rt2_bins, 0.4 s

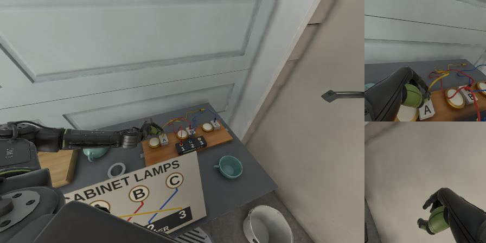R 521 -483 344, -24 -53 -81, 87 -48 5, 14, tips 15 26 124, 16 67 126, 6 43 74, -10 40 67, -21 39 60. L 503 268 95, 43 -55 -72, -77 -63 2, 0, tips 16 -39 124, 17 -55 125, 6 -43 72, -9 -40 63, -21 -39 57. Base. Head 17 46. Camera 100 24 643, 67 21 -72, 29 -96 0

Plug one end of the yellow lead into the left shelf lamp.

0 128 128 128 128 128 128 218 128 128 128 128 128 128 128 128 128 128 128 128 128 128 128 127 129 125 128 128 128 254 127 131 129 128 126 129 128 128 124 128 128 125 128 127 126 128 128 128 128 128
